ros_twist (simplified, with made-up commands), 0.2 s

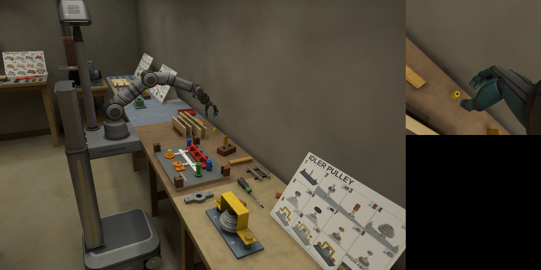R 674 13 120, -1 -1 -100, 100 -2 -1, 37, tips 13 14 105, 17 64 106, 4 64 106. Base. Camera -86 -1513 765, 38 82 -42, 91 -41 2

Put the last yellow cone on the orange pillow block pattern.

twist: {linear: {x: 0.044, y: -0.009, z: -0.095}, angular: {x: 0.00, y: 0.00, z: 0.00}}
gripper: {position: 0.037}
thumb: {thumb_x: 0.000, thumb_y: 0.000, thumb_z: 0.000}
index: {index_x: 0.000, index_y: 0.000, index_z: 0.000}
middle: {middle_x: 0.000, middle_y: 0.000, middle_z: 0.000}
cmd_vel: {linear: {x: 0.000, y: 0.000}, angular: {z: 0.00}}
